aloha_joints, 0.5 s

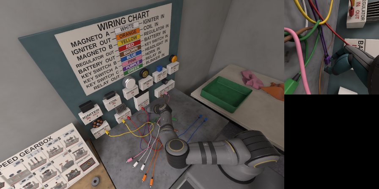R joints -57 97 -71 98 -28 -44 53, 614 0 24, 40 -49 -78, 77 64 0, 12, tips 12 22 104, 13 57 105, 6 36 62. Torso joints 596. Base. Camera 125 401 800, 60 -40 -69, -62 -78 -8
[-0.989, 1.691, -1.246, 1.715, -0.491, -0.763, 0.923, 0.15, 0.012, 0.022, 0.104, 0.013, 0.057, 0.105, 0.006, 0.036, 0.062, 0.596, 0.000, 0.000, 0.000]

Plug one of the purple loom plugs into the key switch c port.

[-0.980, 1.730, -1.249, 1.760, -0.436, -0.825, 0.892, 0.15, 0.012, 0.022, 0.104, 0.013, 0.057, 0.105, 0.006, 0.037, 0.062, 0.596, 0.000, 0.000, 0.000]
